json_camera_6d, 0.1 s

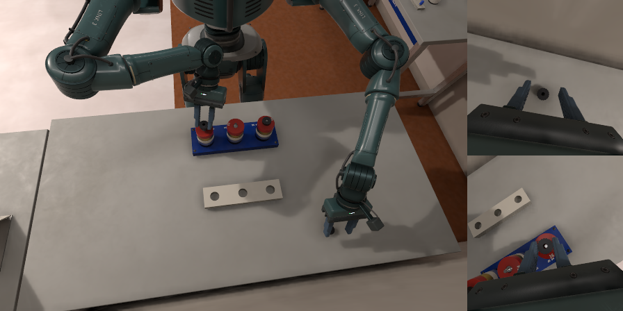R -91 -98 749, -13 78 61, -98 -21 6, 29. L 302 217 709, 2 79 61, -99 10 -9, 56. Base. Camera 787, 3 -39 -92
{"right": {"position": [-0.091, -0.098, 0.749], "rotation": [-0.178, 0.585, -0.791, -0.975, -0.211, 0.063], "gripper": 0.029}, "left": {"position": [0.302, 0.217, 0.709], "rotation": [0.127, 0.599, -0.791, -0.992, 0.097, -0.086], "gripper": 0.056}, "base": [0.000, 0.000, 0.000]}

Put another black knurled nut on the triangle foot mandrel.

{"right": {"position": [-0.091, -0.095, 0.754], "rotation": [-0.178, 0.585, -0.791, -0.975, -0.211, 0.063], "gripper": 0.019}, "left": {"position": [0.302, 0.217, 0.709], "rotation": [0.127, 0.599, -0.791, -0.992, 0.097, -0.086], "gripper": 0.056}, "base": [0.000, 0.000, 0.000]}
